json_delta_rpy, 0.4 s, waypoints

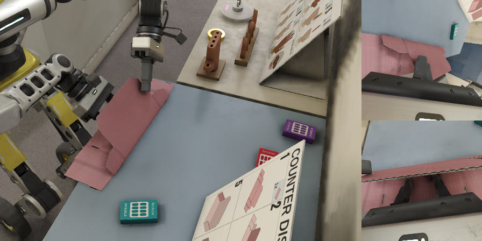R 421 41 17, 74 23 -63, 29 -96 0, 50. L 422 138 72, 38 -61 -70, 14 -71 69, 0. Base. Camera 922 -432 753, -38 57 -73, 81 58 3

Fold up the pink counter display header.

{"right": {"position": {"x": -0.8, "y": -1.0, "z": -7.2}, "rotation": {"roll": -0.4, "pitch": 1.3, "yaw": -0.1}}, "left": {"position": {"x": -2.8, "y": -0.3, "z": -2.5}, "rotation": {"roll": 0.0, "pitch": 0.3, "yaw": -0.1}}}
